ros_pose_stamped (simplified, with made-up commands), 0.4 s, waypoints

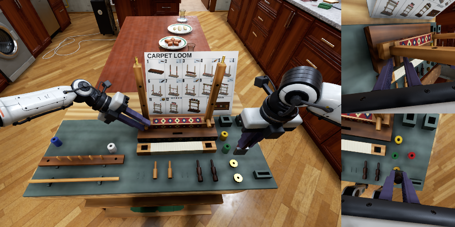R 416 -245 162, 12 0 -99, 3 -100 0, 19. L 540 106 95, 0 -71 -71, 5 -71 71, 29. Base. Head 0 49. Camera 149 0 613, 66 0 -75, 0 -100 0
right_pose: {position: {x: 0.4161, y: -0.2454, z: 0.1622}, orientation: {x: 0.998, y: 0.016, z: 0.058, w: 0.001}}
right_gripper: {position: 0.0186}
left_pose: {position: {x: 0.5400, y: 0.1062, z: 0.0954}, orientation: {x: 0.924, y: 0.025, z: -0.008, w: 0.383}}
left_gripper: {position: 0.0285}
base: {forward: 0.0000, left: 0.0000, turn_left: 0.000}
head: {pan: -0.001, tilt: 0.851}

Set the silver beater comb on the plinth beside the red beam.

right_pose: {position: {x: 0.4864, y: -0.1159, z: 0.1605}, orientation: {x: 0.998, y: 0.016, z: 0.061, w: -0.002}}
right_gripper: {position: 0.0083}
left_pose: {position: {x: 0.5388, y: 0.1214, z: 0.1088}, orientation: {x: 0.927, y: -0.002, z: 0.001, w: 0.374}}
